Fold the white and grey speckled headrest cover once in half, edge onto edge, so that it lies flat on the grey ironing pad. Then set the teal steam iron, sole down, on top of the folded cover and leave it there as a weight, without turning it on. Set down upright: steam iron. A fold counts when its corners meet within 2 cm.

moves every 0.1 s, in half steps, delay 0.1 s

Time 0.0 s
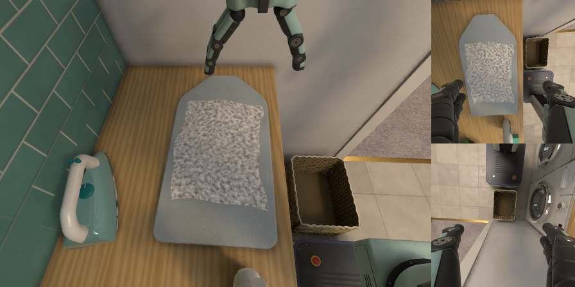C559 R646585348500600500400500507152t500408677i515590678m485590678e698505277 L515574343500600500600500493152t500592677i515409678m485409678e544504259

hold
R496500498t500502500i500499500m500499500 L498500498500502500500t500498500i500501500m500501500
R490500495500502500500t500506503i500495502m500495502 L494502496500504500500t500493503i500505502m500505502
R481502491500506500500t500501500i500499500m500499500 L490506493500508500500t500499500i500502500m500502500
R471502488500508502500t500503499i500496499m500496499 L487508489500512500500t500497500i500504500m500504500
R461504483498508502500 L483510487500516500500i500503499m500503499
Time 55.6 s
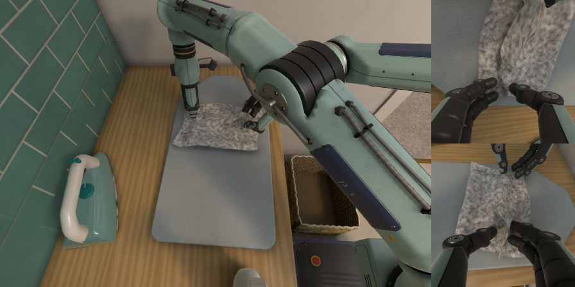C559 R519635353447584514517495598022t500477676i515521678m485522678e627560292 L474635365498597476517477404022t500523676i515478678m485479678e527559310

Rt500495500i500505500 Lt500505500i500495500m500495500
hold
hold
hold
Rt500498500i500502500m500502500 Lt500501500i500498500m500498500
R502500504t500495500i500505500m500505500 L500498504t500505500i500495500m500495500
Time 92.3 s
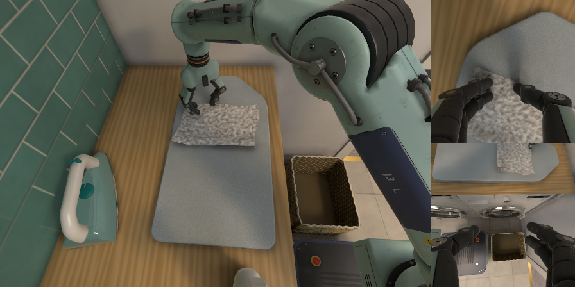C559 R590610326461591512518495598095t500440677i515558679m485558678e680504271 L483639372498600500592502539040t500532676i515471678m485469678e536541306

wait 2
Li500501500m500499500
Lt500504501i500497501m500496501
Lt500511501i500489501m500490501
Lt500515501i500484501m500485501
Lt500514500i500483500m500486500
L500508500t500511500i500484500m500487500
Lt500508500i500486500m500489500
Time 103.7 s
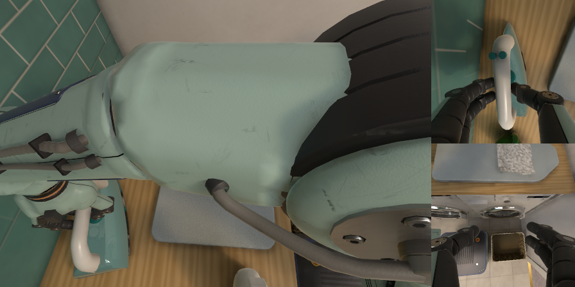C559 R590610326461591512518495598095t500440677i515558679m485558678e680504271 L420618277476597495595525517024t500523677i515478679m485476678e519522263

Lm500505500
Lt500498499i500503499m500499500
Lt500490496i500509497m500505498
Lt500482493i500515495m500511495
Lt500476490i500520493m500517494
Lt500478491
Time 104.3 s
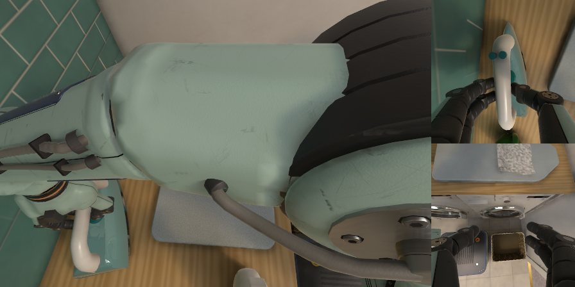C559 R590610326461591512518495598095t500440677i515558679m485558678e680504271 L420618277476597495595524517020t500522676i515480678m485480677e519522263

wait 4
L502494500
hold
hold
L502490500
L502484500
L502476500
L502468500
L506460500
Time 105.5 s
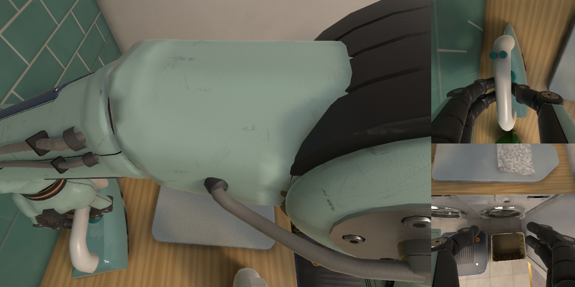C559 R590610326461591512518495598095t500440677i515558679m485558678e680504271 L420616277476597495595524517019t500522676i515481679m485481677e519521263

L510450503502500500500
L512450505
L514456505
L514464503
L514470501
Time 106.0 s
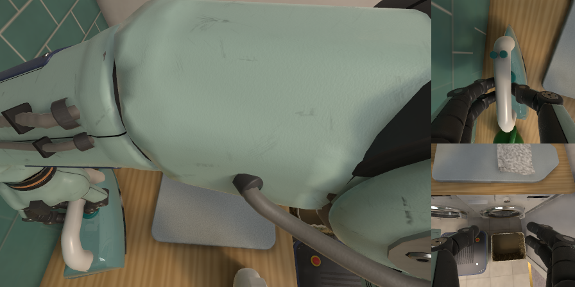C559 R590610326461591512518495598095t500440677i515558679m485558678e680504271 L422607278476597495595524517019t500522676i515481679m485481677e523517261

L514476501
L510480501
hold
L502490500
hold
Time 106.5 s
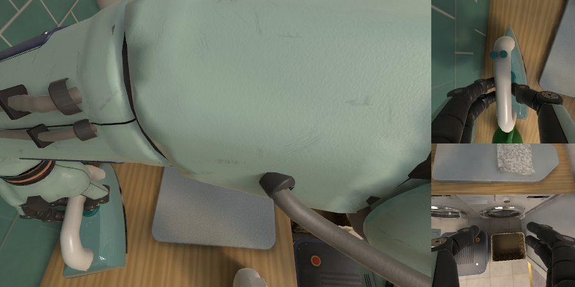C559 R590610326461591512518495598095t500440677i515558679m485558678e680504271 L424604278476597495595524517019t500522676i515481679m485481677e524516260

hold
hold
hold
hold
L504492498
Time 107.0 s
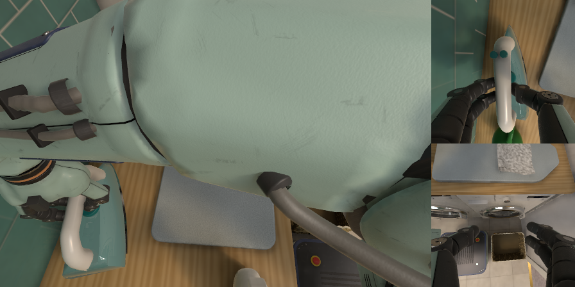C559 R590610326461591512518495598095t500440677i515558679m485558678e680504271 L424604279476597495595524517019t500522676i515481679m485481677e524516260

hold
hold
hold
L506488502500498500500
L512488505502494500500
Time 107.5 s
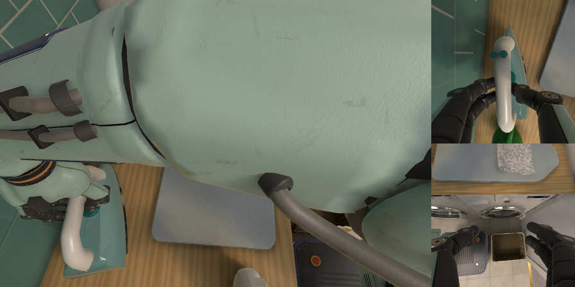C559 R590610326461591512518495598095t500440677i515558679m485558678e680504271 L424604278476597495595524518019t500522676i515481679m485481677e524516260

L517484509502492500500
L523482512502490500500
L527480518500488500500
L528480522500486500500
L532480525502484500500
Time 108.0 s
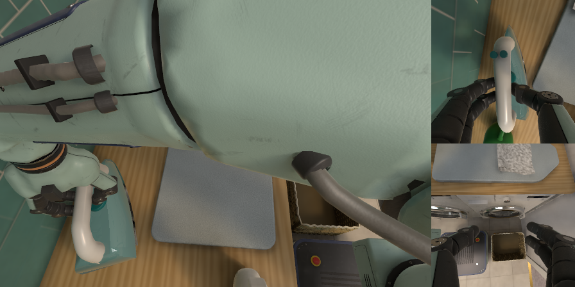C559 R590610326461591512518495598095t500440677i515558679m485558678e680504271 L429602282477597493593524527019t500522676i515481679m485481677e528514260

L538480527502480500500
L544480533502478500500
L545478542500476500500
L549478548500472500500
L552478552502470500500e516492505
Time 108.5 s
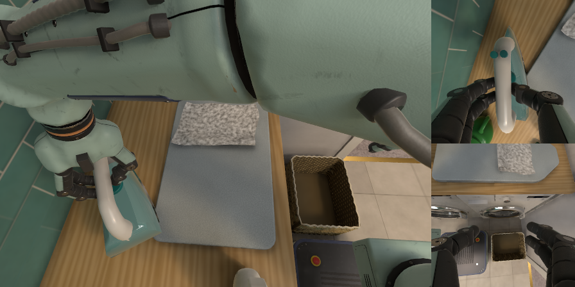C559 R590610326461591512518495598095t500440677i515558679m485558678e680504271 L439599292478597489585524546019t500522676i515481679m485481677e533511262

L556478554502470500500
L558478555502470502500
L558482557502470502500
L558484557502470500500
L558484559502470500500
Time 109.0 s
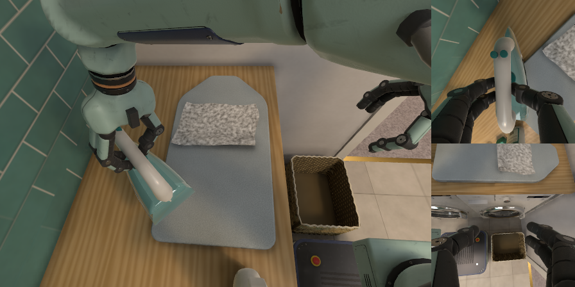C559 R590610326461591512518495598095t500440677i515558679m485558678e680504271 L454596306481597485569524568019t500522676i515481679m485481677e537509265

L558486559502470500500
L558486561500470500500
L556486560500470500500
L555488562502470500500
L555490562502470500500
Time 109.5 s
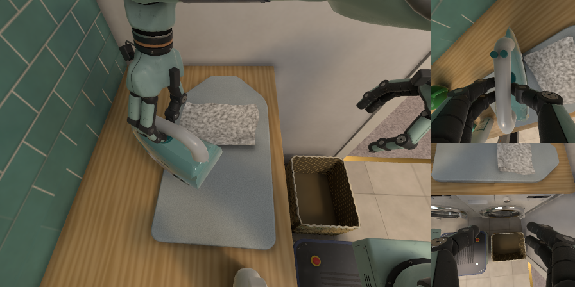C559 R590610326461591512518495598095t500440677i515558679m485558678e680504271 L468595322486597480548524585019t500522676i515481679m485481677e541511274

L555492562502470500500
L556496560502470502500
L556500560502472502500
L556498560502474500500
L552502558502478500500
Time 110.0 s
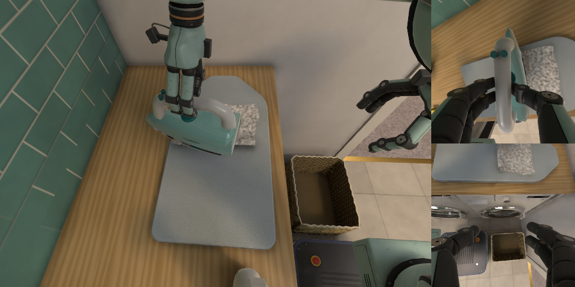C559 R590610326461591512518495598095t500440677i515558679m485558678e680504271 L482596338490597478524523594019t500522676i515481679m485481677e545515285

L548504554502480500500
L544506549502482500500
L541508545502484502500
L537512541500488502500
L531514536500490500500
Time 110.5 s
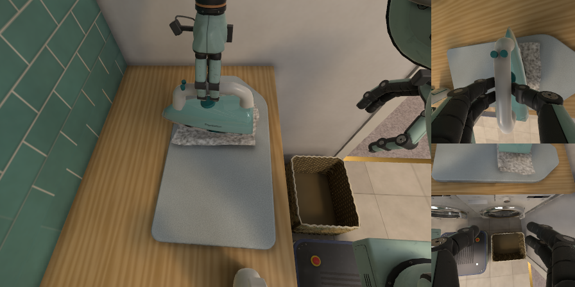C559 R590610326461591512518495598095t500440677i515558679m485558678e680504271 L493600351493597477509523597019t500522676i515481679m485481677e548520294

L524514528502492500500
L518514521502494500500
L517512517
L513512513
L509508509
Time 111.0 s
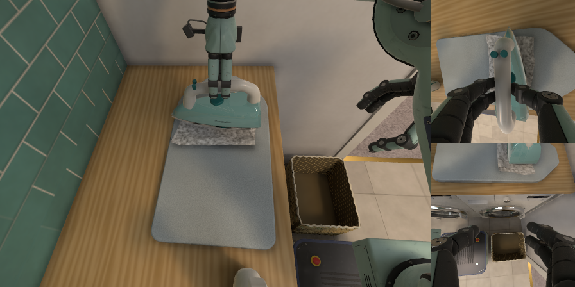C559 R590610326461591512518495598095t500440677i515558679m485558678e680504271 L498606357495597477505523597019t500522676i515481679m485481677e550524299

L508502505
hold
L504494500500500502500
L502492500
hold
